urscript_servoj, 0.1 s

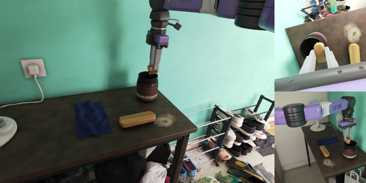R joints 82 93 -91 57 -88 87 -70, 698 -568 194, 4 -5 -100, -70 71 -7, 27. Torso joints 364. Camera 496 119 443, 33 -81 -48, -92 -40 4
servoj([1.4397, 1.6211, -1.5968, 0.9942, -1.5429, 1.5151, -1.2233])
rq_move(193)
set_torso([0.364])

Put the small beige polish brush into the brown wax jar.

servoj([1.3380, 1.6175, -1.6001, 0.8157, -1.5510, 1.5038, -1.2997])
rq_move(216)
